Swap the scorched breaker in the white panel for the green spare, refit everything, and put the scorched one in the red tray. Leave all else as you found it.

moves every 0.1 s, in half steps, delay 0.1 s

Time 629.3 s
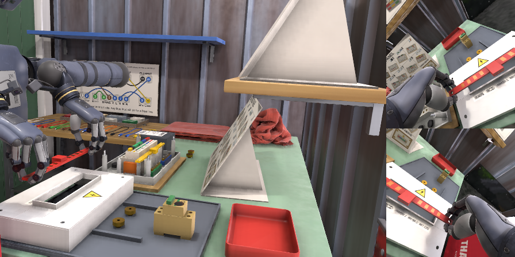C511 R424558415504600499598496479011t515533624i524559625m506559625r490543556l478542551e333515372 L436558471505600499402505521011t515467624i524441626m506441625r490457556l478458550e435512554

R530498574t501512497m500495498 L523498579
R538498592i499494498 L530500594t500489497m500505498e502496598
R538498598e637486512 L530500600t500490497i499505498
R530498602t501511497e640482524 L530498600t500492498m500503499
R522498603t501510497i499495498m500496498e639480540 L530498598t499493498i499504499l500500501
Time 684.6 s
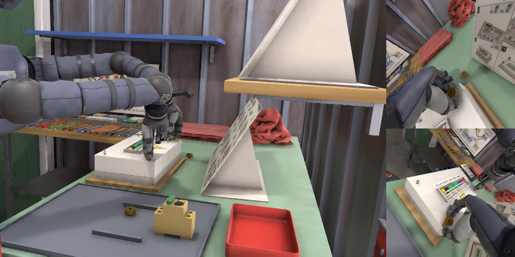C511 R473566490500600500464499593026t515526624i523567625m506568625r490540566l478539560e421522425 L488566557500600500487500401026t515474624i524432625m506433625r490460566l479460559e431502590

R498498504498442500500t500504500i500496500m500495500 L500496500500444502500t500497500i500505500m500504500
R498498502t500501500i501500500m499500500 Lt500503500m501500500
R500498500498498498500t500506499i500498500m500499500r500500499l500500499 L498500500500498500500t500501500i500502500
Rt500509498i500497499m500499499r500500497l501500497 L498500500t501495499m500501499r500500499
Rt500506498i499498499m500499499 Lt501492499i499501499m500503499r500500497l500500497
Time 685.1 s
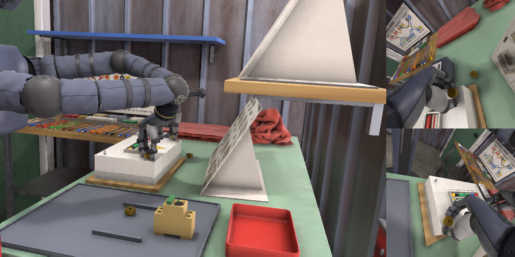C511 R473565491500600501441500581021t515528625i524564625m506564625r490540565l478539559e423521434 L488565557500600500512500401022t515472624i524435625m507435625r490460566l479460559e433501584

R500498502498512500500t500506498m500499499r500500497 L500500500500512500500
R500498502498550500500t501506498i499497499r500500497l501500497 L500500502500550500500t501493499i499503499m500503499r500500497
R498498500500586500500t501507498 L500498502500584500500t501492498i499504499m500504499r500500497l501499498e479472555
R498498500502600498500t501509498i500496499m500498499r500500497 L498498502500600500500t501490497i499505499l501499498
R498498502502600498500t502510498i500495499r500501497l500501498e459490414 L498500502500600500500t501488497m500504499r500500497l501499498
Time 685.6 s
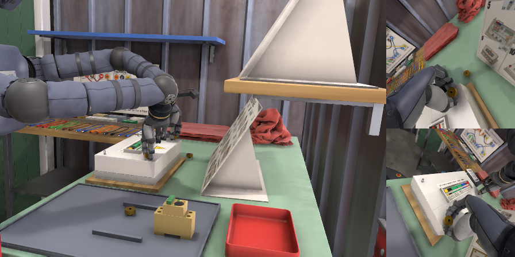C511 R473566490500600499489501599020t514529624i523564625m506564624r490540560l479539555e418522418 L488566557500600500461500408020t515471624i523435625m506436625r490460561l479460555e429497594

R498498502502594500500t503512497m500497499 L500500502498594500500t500487496i499506498m500505497r500500497l500500498
R498498502502588500500t504513497i499494499m500496499r500501498l500501498 L500500502498588500500t500486496m500506497l500500498e462492570
R498498504502584500500t504514496i499494498r500501498 L500500502498584498500r500499497l500500498
R498498504502580498500t505514496l500501499 L500498500498580498500l500499498
R498498504500580498500r500501499l500501499 L500498500498580500500
